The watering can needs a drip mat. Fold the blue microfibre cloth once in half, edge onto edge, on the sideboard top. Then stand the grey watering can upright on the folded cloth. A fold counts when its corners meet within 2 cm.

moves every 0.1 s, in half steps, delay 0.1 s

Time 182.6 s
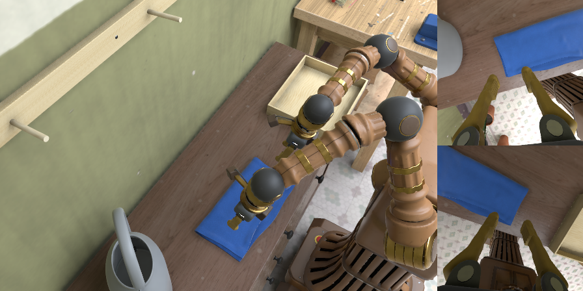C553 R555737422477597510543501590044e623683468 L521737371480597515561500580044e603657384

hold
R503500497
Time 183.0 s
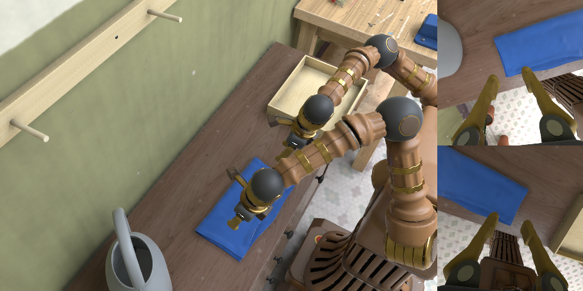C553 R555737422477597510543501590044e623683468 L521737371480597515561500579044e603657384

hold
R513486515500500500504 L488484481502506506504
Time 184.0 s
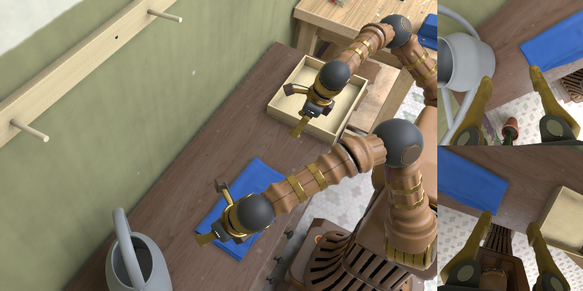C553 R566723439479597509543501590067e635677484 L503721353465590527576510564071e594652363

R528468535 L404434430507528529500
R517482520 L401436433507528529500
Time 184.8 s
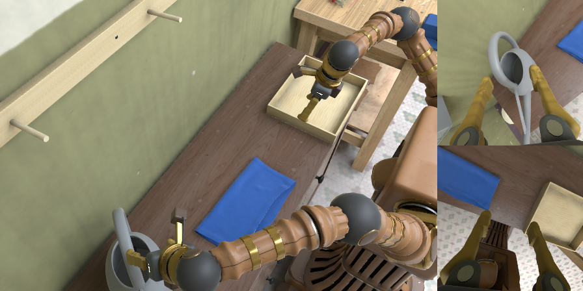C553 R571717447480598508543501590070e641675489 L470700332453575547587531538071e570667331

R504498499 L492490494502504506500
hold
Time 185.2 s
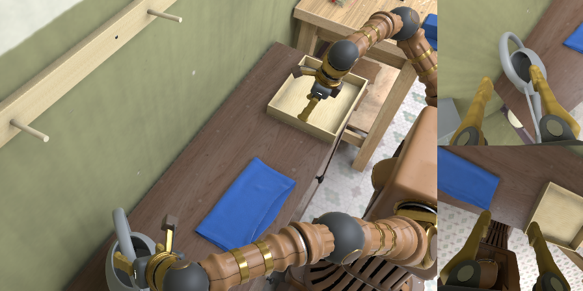C553 R571717447480598508543501590070e641675489 L466698330452572550587534535071e565674327

hold
L499510511500500500495
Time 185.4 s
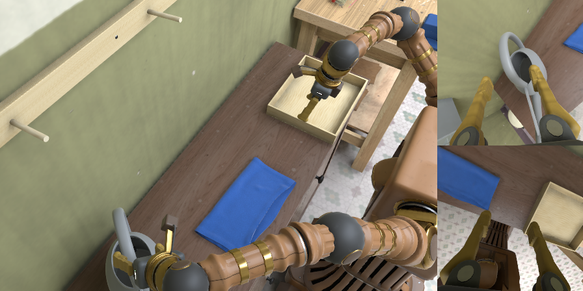C553 R571717447480598508543501590070e641675489 L466698330452572550587534535071e565674327

L491522518500500500488
L481538527
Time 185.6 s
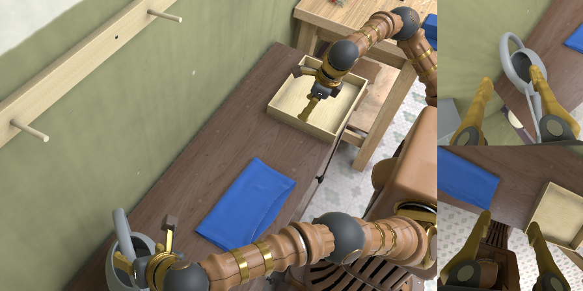C553 R571717447480598508543501590070e641675489 L466698330452572550587534535070e565674327

L477546533500500500495
L479546532
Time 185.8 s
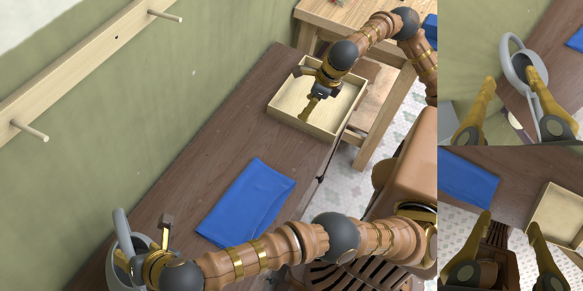C553 R571717447480598508543501590070e641675489 L464701332452572550587534535059e563676328

L484540528
L490530520
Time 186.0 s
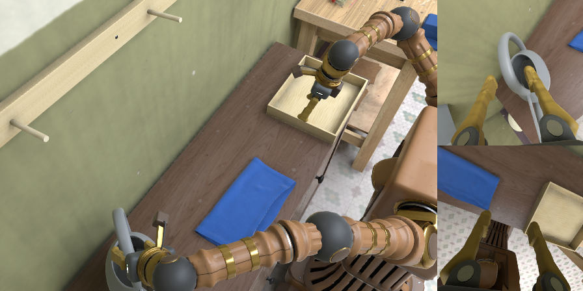C553 R571717447480598508543501590070e641675489 L461705335452572550588534534054e561678329

L499520515
hold
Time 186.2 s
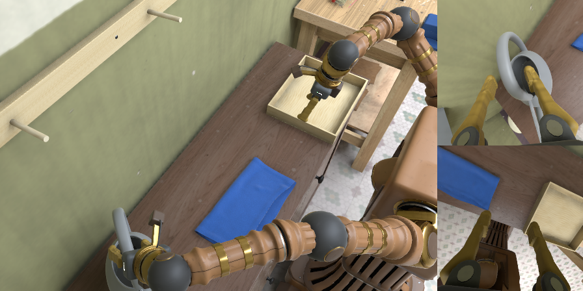C553 R571717447480598508543501590070e641675489 L459708337452572550588534534054e560680330

L508506506
hold
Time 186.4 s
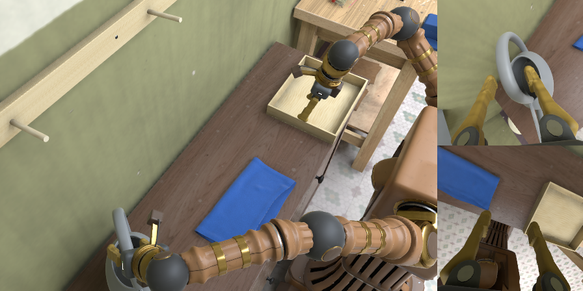C553 R571717447480598508543501590070e641675489 L458709338452572550588534534054e559680331

L511500501501500502460
L511500501501500502460
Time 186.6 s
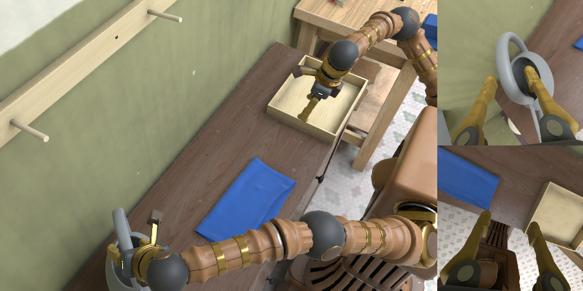C553 R571717447480598508543501590070e641675489 L458709338452572550587534534054e559680331

L511500501500500500460
L511500501500500500460
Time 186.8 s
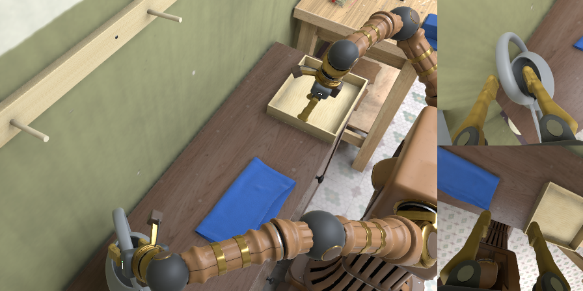C553 R571717447480598508543501590070e641675489 L458709338452572550587534534040e559680331

hold
hold
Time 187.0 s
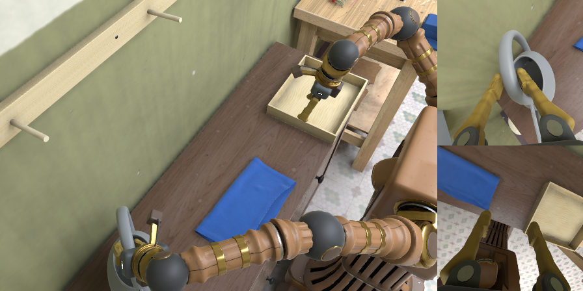C553 R571717447480598508543501590070e641675489 L458709338452572550587534535022e559680331

hold
hold
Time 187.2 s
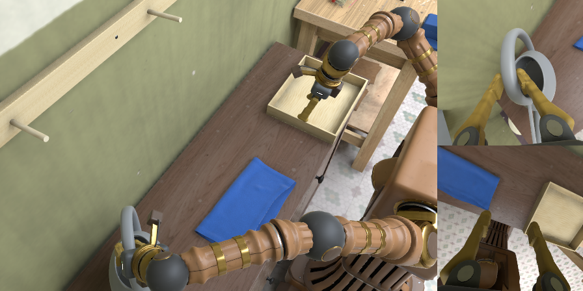C553 R571717447480598508543501590070e641675489 L458709338452572550587534534021e559680331

L514488504
L519474507500502500500
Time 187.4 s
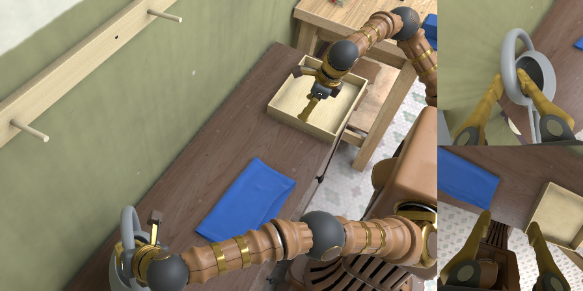C553 R571717447480598508543501590070e641675489 L458709338452572550587534534021e559680331

L525454513
L533438519501504502500
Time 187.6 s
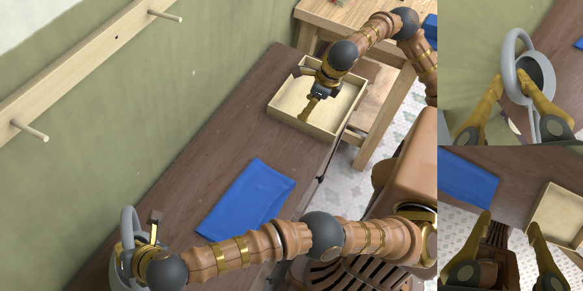C553 R571717447481598508543501590070e641675489 L458709338453572550588534534021e559680331

L546430527501510502500
L558436538501516502500
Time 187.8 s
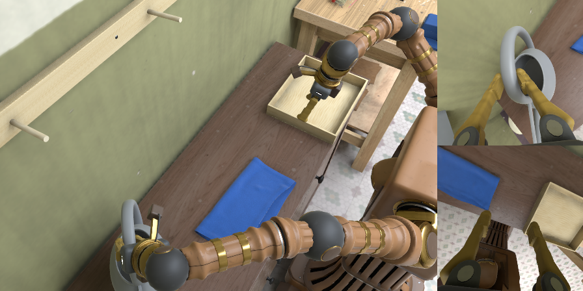C553 R571717447481598508543501590070e641675489 L459704340453572551588534533021e559680331

L573452552501526502500
L586466567501534502500
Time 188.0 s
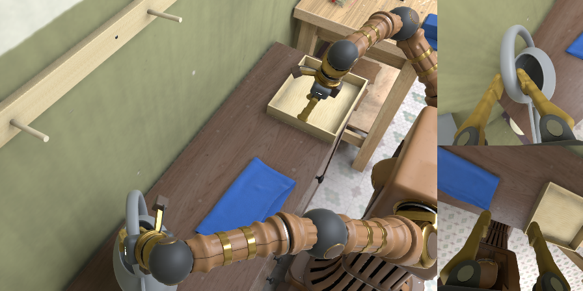C553 R571717447481598508543501590070e641675489 L462699342455572553589534529021e561678332

L598478578501540502500e532456536
L603486581500542500500e530462535
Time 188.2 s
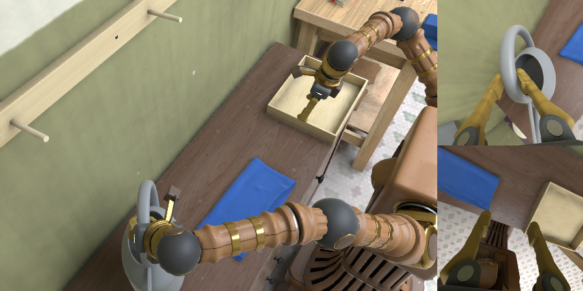C553 R571717447481598508543501590070e641675489 L468696348459572557591535521021e566671334

L603490581500544500500e527470533
L601490579499544498500e522478535
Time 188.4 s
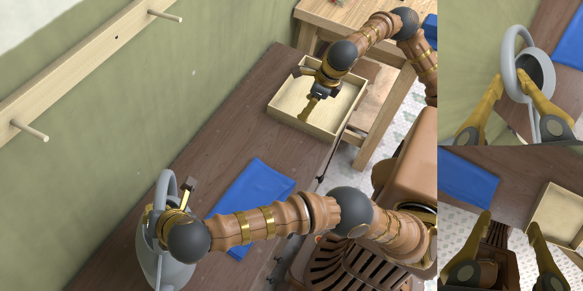C553 R571717447481598508543501590070e641675489 L476695355467572561593535510021e571665337

L601492581499544498500e517482534
L601494581499542498500
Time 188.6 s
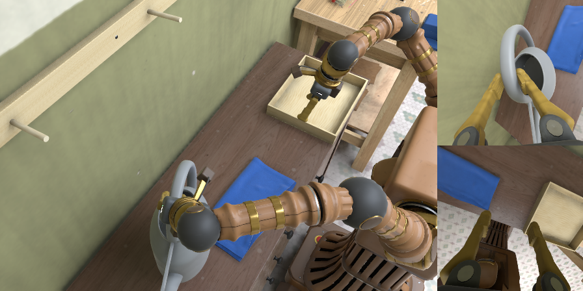C553 R571717447481598508543501590070e641675489 L484695362475572565594535497021e576661339

L603494581500542500500
L606494582500540500500
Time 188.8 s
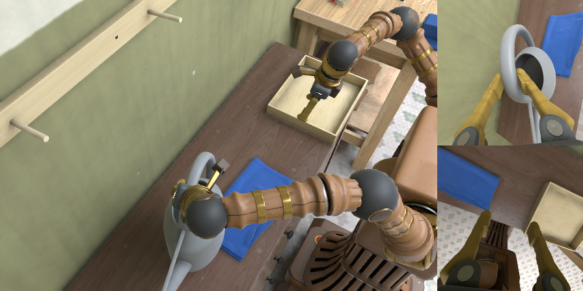C553 R571717447481598508543501590070e641675489 L492695369483572567593535485021e580657341

L606496582500538500500
L604496583499538498500e515492539
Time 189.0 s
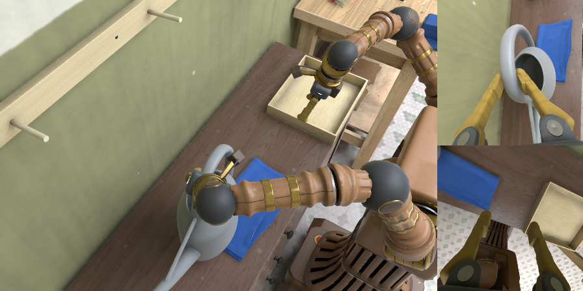C553 R571717447481598508543501590070e641675489 L501695376491572569590535474021e585654344

L601498579499538498500e511496541
L598500576499538498500e505500557
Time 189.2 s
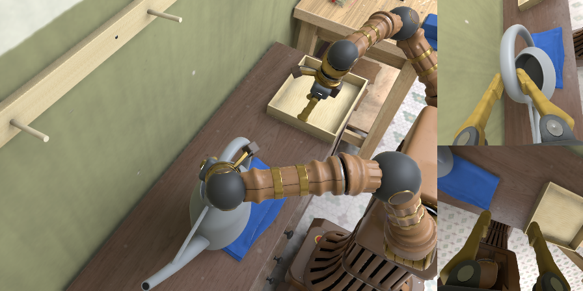C553 R571717447481598508543501590070e641675489 L509695383499572569587535465021e590652346

L588504566500536500500e500504561
L577510557500532500500e492508553
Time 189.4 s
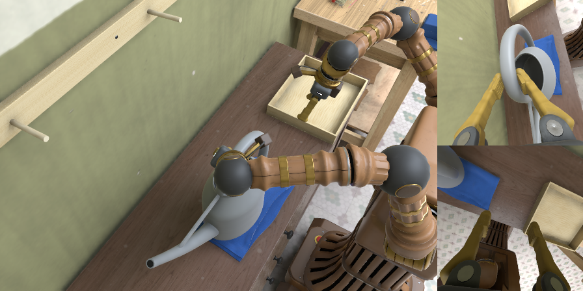C553 R571717447481598508543501590070e641675489 L517696390507572569582535455021e593650349

L560518544e488510542
L546526532499510498500e486510534
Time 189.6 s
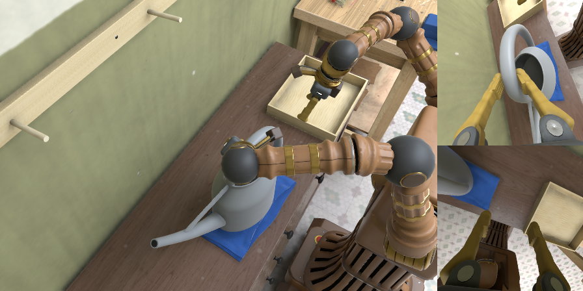C553 R571717447481598508543501590070e641675489 L524697396514572568577535447021e596650353

L532528521e481512527
L523522514
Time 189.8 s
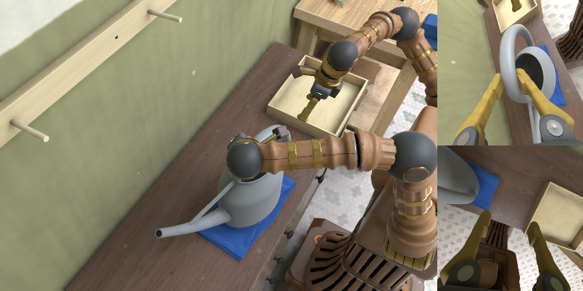C553 R571717447481598508543501590070e641675489 L528700399517572567575535444021e598649355

L514512504
L508502499
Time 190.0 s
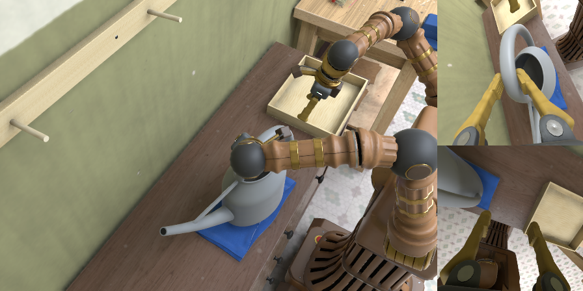C553 R571717447481598508543501590070e641675489 L530702401517572567575535443021e599649356

hold
hold
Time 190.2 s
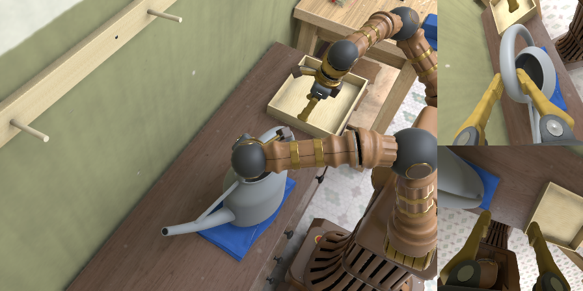C553 R571717447481598508543501590070e641675489 L531703402517572567575535443021e599649356

hold
hold
